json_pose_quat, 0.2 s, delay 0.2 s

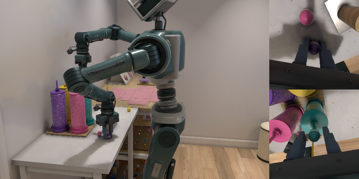R 446 -50 294, 0 1 -100, -2 -100 -1, 36. L 271 104 14, 1 1 -100, -70 -71 -1, 22. Base. Camera -74 1303 587, 16 -95 -25, -99 -17 0
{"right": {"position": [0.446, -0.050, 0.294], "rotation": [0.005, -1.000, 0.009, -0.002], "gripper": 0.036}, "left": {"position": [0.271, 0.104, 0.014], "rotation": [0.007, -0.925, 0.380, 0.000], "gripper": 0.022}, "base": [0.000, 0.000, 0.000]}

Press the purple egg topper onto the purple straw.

{"right": {"position": [0.424, -0.044, 0.343], "rotation": [0.003, -1.000, 0.009, 0.003], "gripper": 0.024}, "left": {"position": [0.301, 0.122, 0.073], "rotation": [0.007, -0.934, 0.358, -0.001], "gripper": 0.011}}
